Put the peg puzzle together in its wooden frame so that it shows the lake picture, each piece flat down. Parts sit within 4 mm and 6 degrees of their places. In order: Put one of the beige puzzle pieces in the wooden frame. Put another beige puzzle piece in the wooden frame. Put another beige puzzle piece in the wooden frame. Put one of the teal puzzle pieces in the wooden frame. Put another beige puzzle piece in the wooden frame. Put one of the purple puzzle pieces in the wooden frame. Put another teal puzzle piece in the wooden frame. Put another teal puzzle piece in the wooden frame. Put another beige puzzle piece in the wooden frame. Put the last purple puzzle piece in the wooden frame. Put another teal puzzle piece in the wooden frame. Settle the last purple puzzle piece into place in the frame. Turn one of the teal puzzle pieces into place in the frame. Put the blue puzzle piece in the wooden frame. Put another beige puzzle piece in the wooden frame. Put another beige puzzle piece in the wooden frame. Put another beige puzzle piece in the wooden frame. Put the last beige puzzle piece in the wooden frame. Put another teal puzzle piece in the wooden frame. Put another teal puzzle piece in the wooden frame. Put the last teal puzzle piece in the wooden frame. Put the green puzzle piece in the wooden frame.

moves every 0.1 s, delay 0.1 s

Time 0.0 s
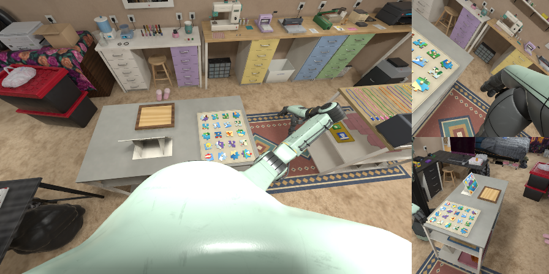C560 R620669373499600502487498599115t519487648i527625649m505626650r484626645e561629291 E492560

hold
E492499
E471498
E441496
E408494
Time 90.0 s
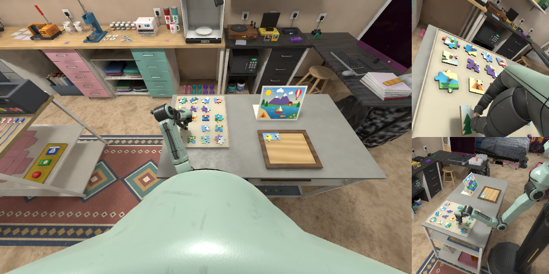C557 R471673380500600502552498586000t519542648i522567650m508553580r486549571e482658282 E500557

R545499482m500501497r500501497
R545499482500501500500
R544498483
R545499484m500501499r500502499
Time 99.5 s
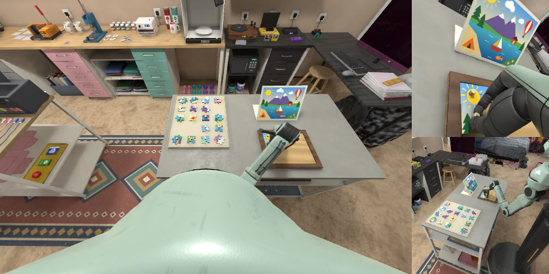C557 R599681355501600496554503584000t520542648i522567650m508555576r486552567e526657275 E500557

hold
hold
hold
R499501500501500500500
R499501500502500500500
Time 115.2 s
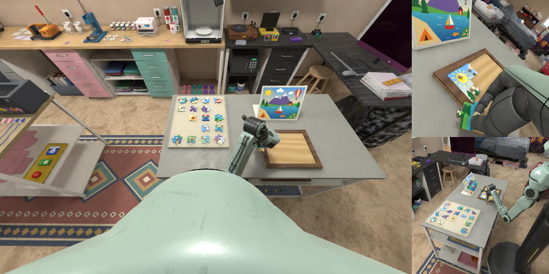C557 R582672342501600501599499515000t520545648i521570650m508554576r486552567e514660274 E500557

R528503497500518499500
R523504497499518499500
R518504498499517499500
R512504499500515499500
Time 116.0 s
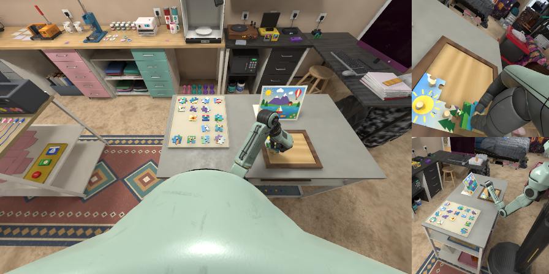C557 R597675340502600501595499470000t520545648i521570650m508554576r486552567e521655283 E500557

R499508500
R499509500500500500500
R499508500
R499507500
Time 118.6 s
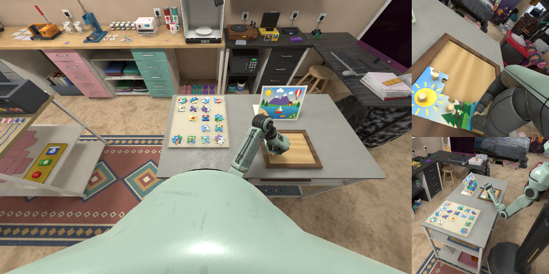C557 R596680339507600500597493475000t520545648i521570650m508554576r486552567e517658279 E500557

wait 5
R499501500
R499502500
R499503500
R499503500
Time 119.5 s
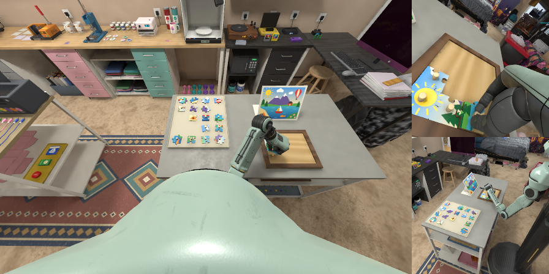C557 R596681339507600500597493475000t520545648i521570650m508554576r486552567e517658279 E500557

hold
R499502500
R499503500
R499503500
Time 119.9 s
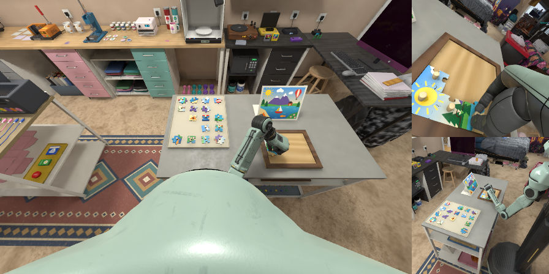C557 R596681339507600500597493475000t520545648i521570650m508554576r486552567e517658278 E500557

R499502500
R499502500
hold
R498502500
hold
R499501500
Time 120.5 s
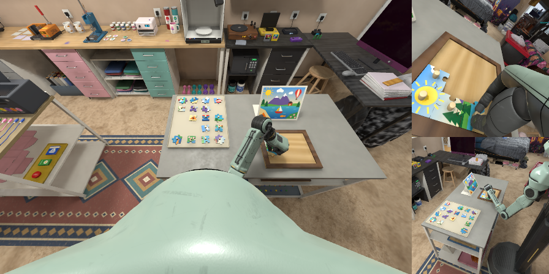C557 R596682339507600500597493475000t520544648i522571650m508554576r486552567e517658278 E500557

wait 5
Rt502509497i502491497
Rt501504499i501496499
Rt500499500i500501500
hold
R499501501t500499500
Ri500501500
Rt500498500i499502500
Rt500493500i499506500m500500502r500499502
Rt500492500i499506500r500497507
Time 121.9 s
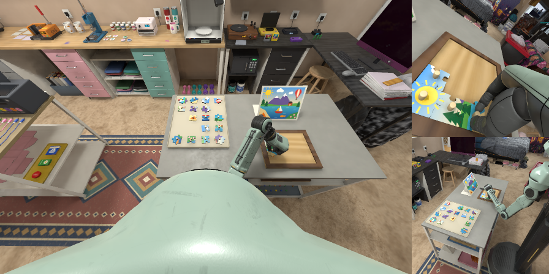C557 R596682339507600500597493475004t520541648i521574650m508554576r486552567e517658278 E500557

Rm500499508r500497508
Ri500501500m500499505r500498508
Rm500499509r500499506
hold
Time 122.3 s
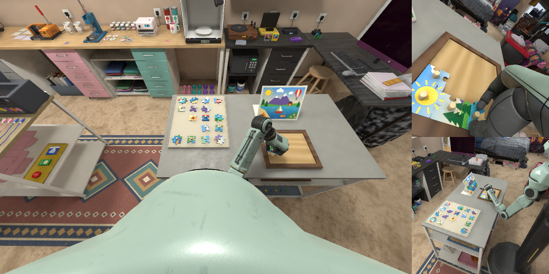C557 R596682339507600500597493475011t520535648i521578650m508552584r486549577e517658278 E500557

Rm500500506
R499500500r500500501
hold
R499500500
R498497500
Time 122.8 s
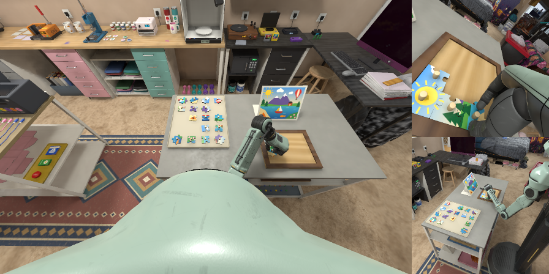C557 R596682339507600500597493475011t520535648i521578650m508552589r486548579e517658278 E500557

R498494500
R499490500
R499487501
R493487501500497500500
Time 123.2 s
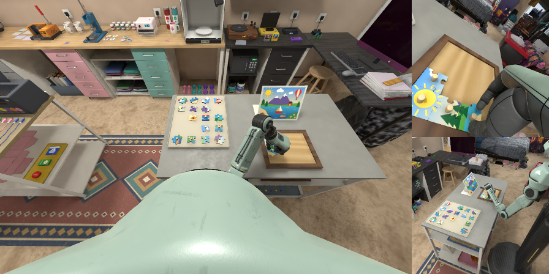C557 R596677339507600500597493475011t520535648i521578650m508552589r486548580e518657280 E500557

R483488502500494501500
R470491504500492501500
R458494506500492500500
R452497508500492500500
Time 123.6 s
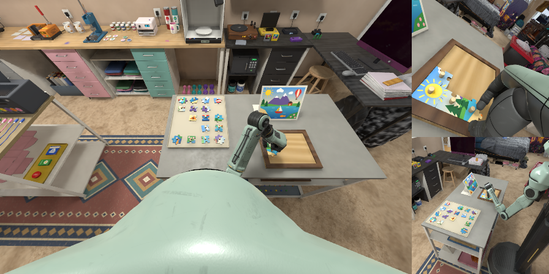C557 R584673341506600501599494485011t520535648i521578650m508552589r486548580e513659278 E500557

R450498510499493501500
R450499511499493501500
R451500511500494501500
R452501512500494501500
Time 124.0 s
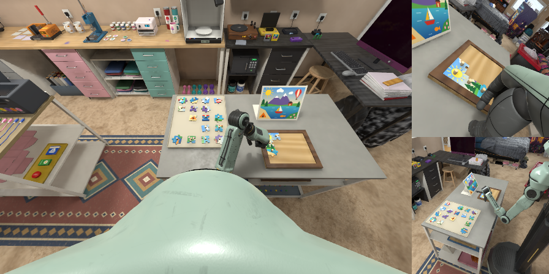C557 R563672345506600501600494496011t520535648i521578650m508552589r486548580e505661275 E500557

R451501513500493502500
R452501516500492502500
R453501519499492501500
R455502523499492501500
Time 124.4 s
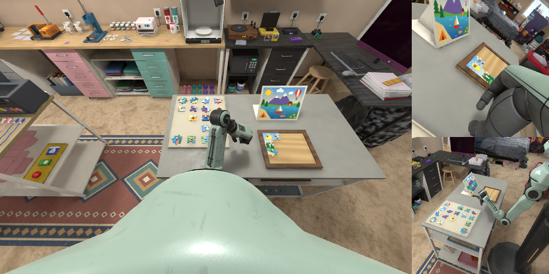C557 R543671352505600502600494507011t520535648i521578650m508552589r486548580e499661276 E500557

R456502526500492502500
R457501528500493502500
R459501529500493501500
R460502531500493501500
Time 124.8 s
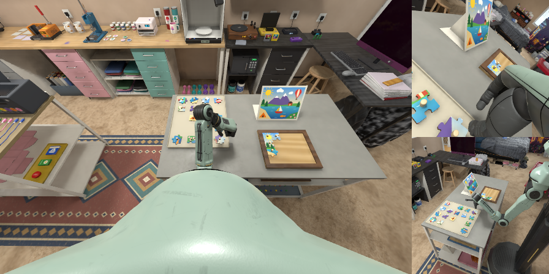C557 R525672364504600502598496518011t520535648i521578650m508552589r486548580e494659283 E500557

R460502532500494501500
R461502532500494501500
R462503532500493501500
R463503533501493501500
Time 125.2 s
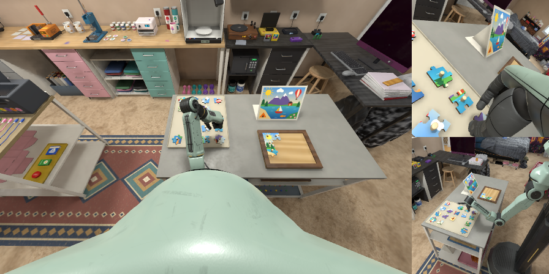C557 R508672378504600501596496528011t520535648i521578650m508552589r486548580e487654292 E500557

R463503534501494501500
R463504534500493501500
R463505535500492501500
R465505536501492501500
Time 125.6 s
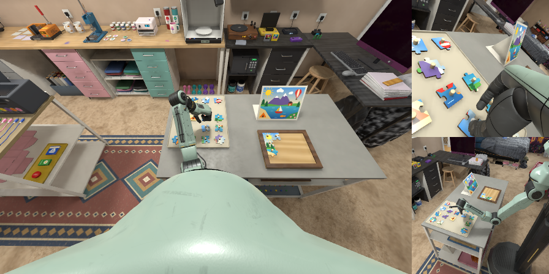C557 R492674393503600501593497538011t520535648i521578650m508552589r486548580e480647302 E500557

R467505535501491501500
R471506530501491501500
R477507524501491501500
R486509516501492501500
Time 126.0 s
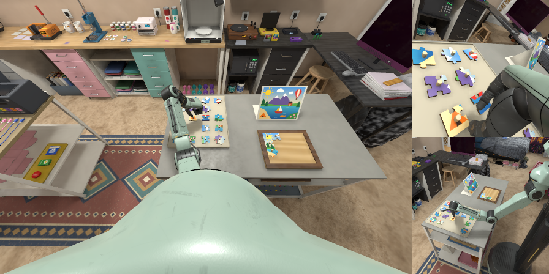C557 R480676406502600501587498550011t520535648i521578650m508552589r486548580e475640309 E500557

R493511507501494501500
R498512502501496501500
R500513500
R499512501
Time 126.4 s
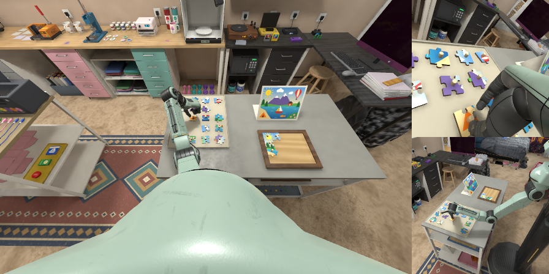C557 R478680408501600501583498555011t520535648i521578650m508552589r486548580e475641309 E500557

R499511501
R499508500
R499507500
hold
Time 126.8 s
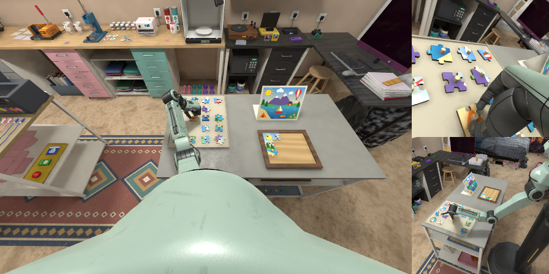C557 R478684408501600502583498555011t520535648i521578650m508552589r486548580e476641308 E500557

hold
hold
R499502500t500502500i500499500
R499503500t499504500i500496500
R499503501500501499500
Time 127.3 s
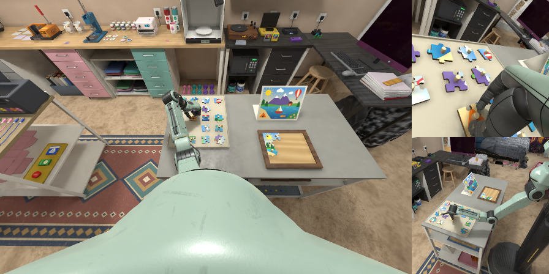C557 R478684408501600502583498555009t520537648i521577650m508552589r486548580e476641308 E500557

Rt500504500i500496500
Rt500504500i500496500
Ri500496500
Rt500503500i501496500
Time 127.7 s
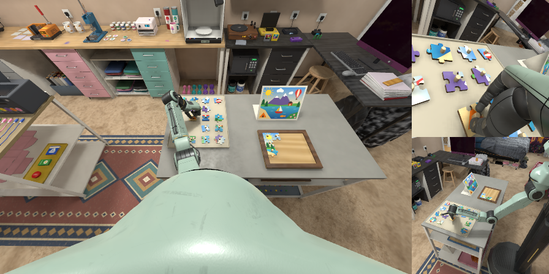C557 R478684408502600502584498554002t519541648i521572650m508552590r486548580e475641308 E500557

R499501500t500504500i500496500
R499498500
R499494500t500503499i500496499m500500499
R499490501t501507497i502492497m500500497r500500497
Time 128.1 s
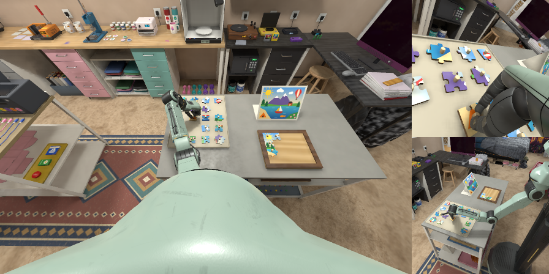C557 R478683408502600502584498554000t519543649i521570651m508552589r486548580e475641308 E500557

R500486500t501511496i502488495m500499496r500500496
R506485493i502489496m500500496
R513485484t501512496m500500496r500500497
R521489474m500500496r500500497
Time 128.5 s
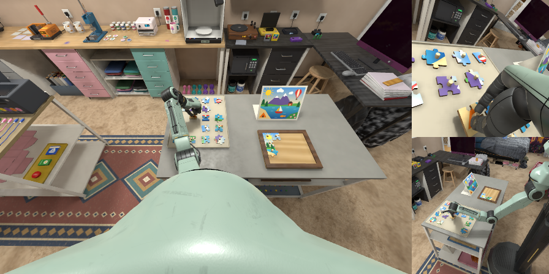C557 R481676404502600502584498554000t519544648i522569650m508552584r486548575e477643306 E500557

R528493468m500500496r500500497
R533497464499500500500i502488496m500500496r500501497
R534498464t502511497m500500496r500501497
R534499464
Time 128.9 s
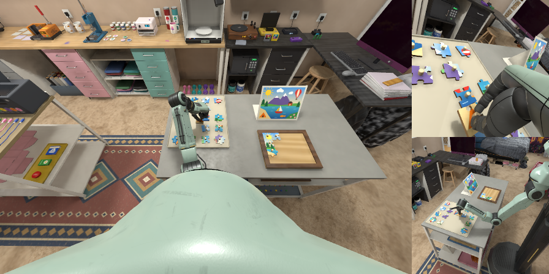C557 R495673389501600502584498555000t519544648i522569650m508552579r486549571e484652295 E500557

R533500464m500501497r500501497
R534500464
R535500465
R536500466i501489496m500501499r500502499
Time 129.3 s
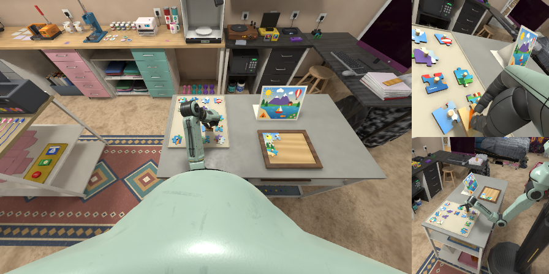C557 R510672374501600502584498555000t520544648i522569650m508553577r486550568e491659282 E500557

R535500466
R536500466
R537501467
R537501469
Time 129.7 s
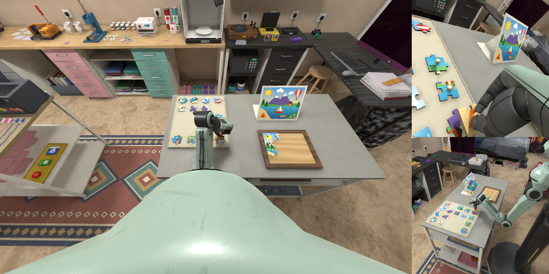C557 R527671359501600502584498555000t520544648i522569650m508554576r486552568e497663270 E500557

R537501470
R537501471
R539501473
R541501476
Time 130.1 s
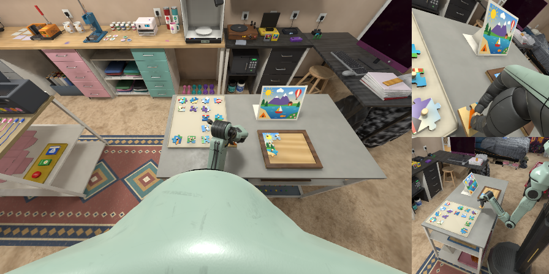C557 R544671346501600502584499555000t520544648i522569650m508554576r486552568e500665261 E500557

R543501478
R544501480500499499500
R545501483
R546502485
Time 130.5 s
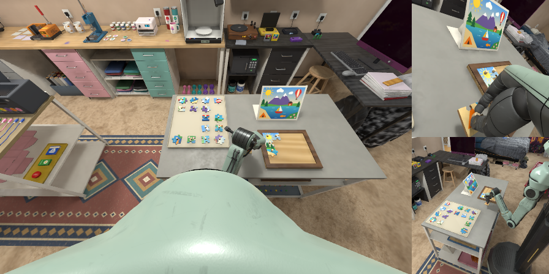C557 R564671337501600502583499556000t520544648i522569650m508554576r486552568e504665258 E500557

R546502486
R546503487
R545503489
R539504490
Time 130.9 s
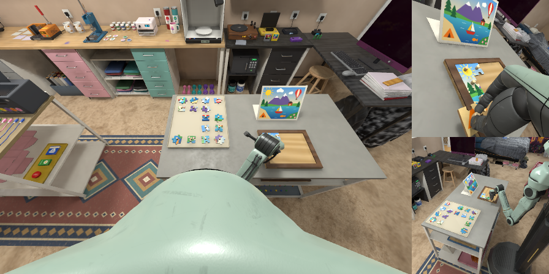C557 R585672331500600502583499556000t520544648i522569650m508554576r486552568e511664261 E500557

R532504492
R524504494
R517505496
R509508497
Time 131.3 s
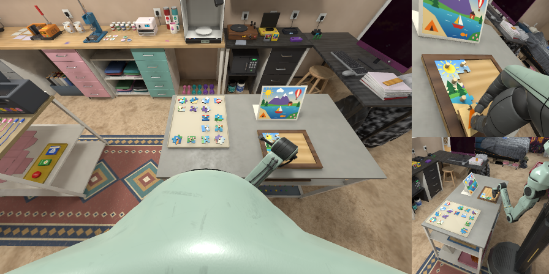C557 R597674328501600502583498556000t520544648i522569650m508554576r486552568e516663262 E500557

R503510499
R500510500
R499509500
R498507500
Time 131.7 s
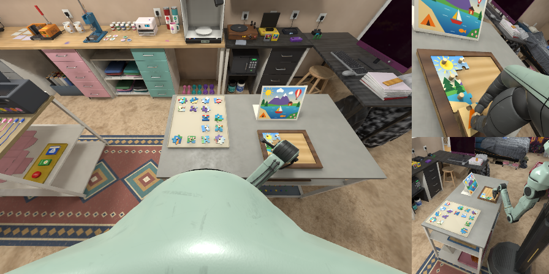C557 R598678328501600502583498555000t520544648i522569650m508554576r486552568e515663260 E500557

R498505500
R499503501
hold
hold
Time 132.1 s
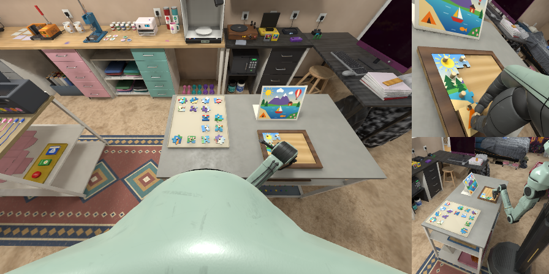C557 R598679328501600502583498555000t520544648i522569650m508554576r486552568e514663260 E500557

hold
hold
hold
R498500500
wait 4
R499501500500499500500
R499502500501498499500
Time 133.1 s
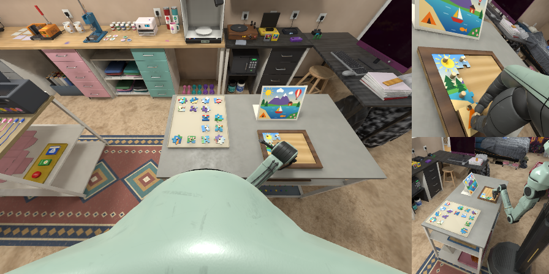C557 R598679328501600502583498556000t520544648i522569650m508554576r486552568e514663260 E500557

R498502500501497499500
R498502500501497499500
R499502500501497499500
hold
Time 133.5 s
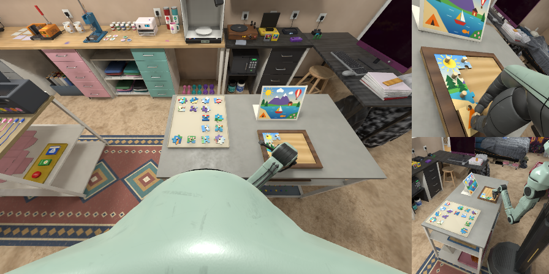C557 R598680328503600503580496559000t520544648i522569650m508554576r486552568e513664258 E500557

R499501501501499500500
hold
R498501500500499499500
hold
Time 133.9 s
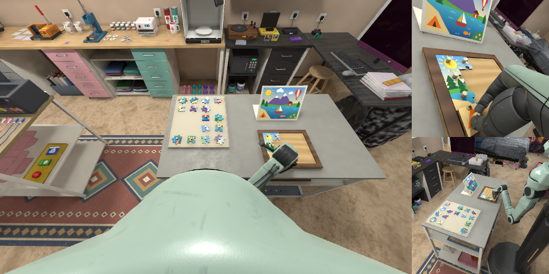C557 R598680328503600504579495561000t520544648i522569650m508554576r486552568e513664258 E500557

hold
R499501501
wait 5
R499501500
hold
R499502500
R499503500
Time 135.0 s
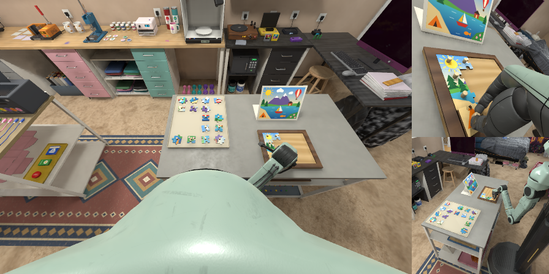C557 R598680328503600504579495561000t520544648i522569650m508554576r486552568e513664258 E500557

R499503500
R499502500
R499502500
R499502500
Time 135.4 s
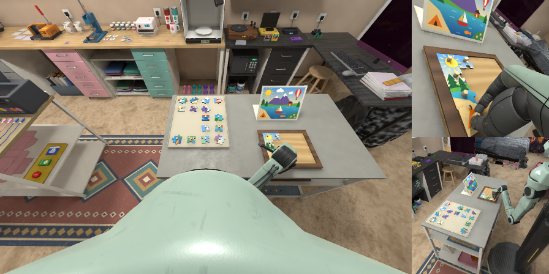C557 R598681328503600504579495561000t520544648i522569650m508554576r486552568e512664258 E500557

R499502501
R499502501
R499502500
R498502500
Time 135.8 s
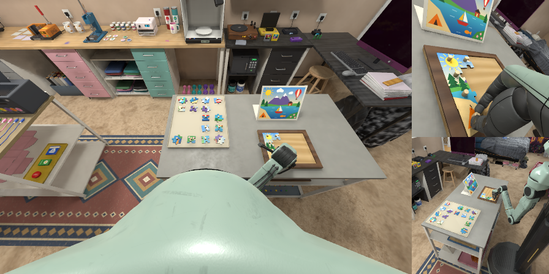C557 R598682328503600504579495561000t520544648i522569650m508554576r486552568e512664257 E500557

R498502500
hold
R499502500
hold
hold
